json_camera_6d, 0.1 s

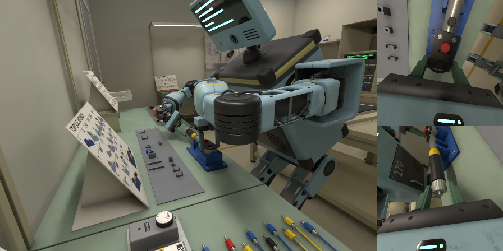R -9 26 1014, 71 49 -50, -56 83 2, 42. L 85 80 759, 5 96 28, 94 -14 30, 56. Base. Camera 368, -6 -96 -28
{"right": {"position": [-0.009, 0.026, 1.014], "rotation": [-0.425, -0.265, -0.865, -0.557, 0.830, 0.019], "gripper": 0.042}, "left": {"position": [0.085, 0.080, 0.759], "rotation": [-0.332, -0.247, 0.910, 0.942, -0.142, 0.305], "gripper": 0.056}, "base": [0.000, 0.000, 0.000]}

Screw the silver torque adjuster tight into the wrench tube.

{"right": {"position": [-0.008, 0.026, 1.014], "rotation": [-0.426, -0.269, -0.864, -0.561, 0.828, 0.019], "gripper": 0.048}, "left": {"position": [0.085, 0.080, 0.759], "rotation": [-0.332, -0.247, 0.910, 0.942, -0.142, 0.305], "gripper": 0.046}, "base": [0.000, 0.000, 0.000]}
